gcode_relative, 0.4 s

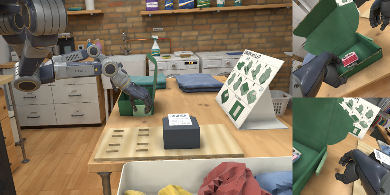R 464 -145 923, 17 20 -97, 74 -67 -1, 30, tips 15 25 125, 21 69 125, 4 70 125, -13 70 121, -27 72 109. L 539 103 955, 4 -4 -100, -75 66 -6, 35, tips 15 -22 124, 21 -72 125, 4 -72 125, -13 -73 122, -27 -75 109. Base. Camera -206 -981 1283, 62 73 -28, 75 -65 -5

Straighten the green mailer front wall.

T1 G91 G1 X-0.2 Y-0.2 Z0.1 A0.0 B0.0 C0.0 S30.4
T2 G91 G1 X0.8 Y-1.3 Z-38.9 A0.0 B0.0 C0.0 S36.0
